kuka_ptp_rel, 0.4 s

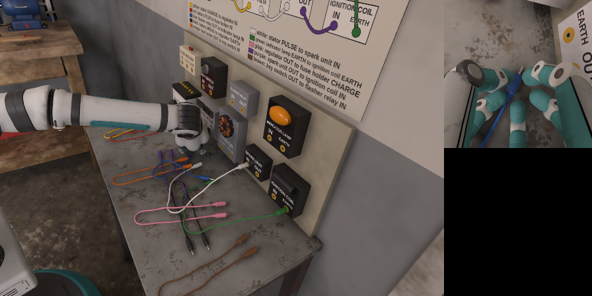R joints 26 22 82 47 66 22, 702 -132 30, 51 49 -71, 49 -84 -22, 27, tips 0 -22 146, 21 -7 146, 13 17 146, -12 17 146, -20 -6 146. Torso joints 290. Base. Camera 216 -711 553, 59 55 -59, 71 -70 5

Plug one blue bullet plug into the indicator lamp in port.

PTP_REL {A1 -0.05, A2 0.18, A3 0.45, A4 0.21, A5 -0.47, A6 -0.47}
GRIP(27.8)
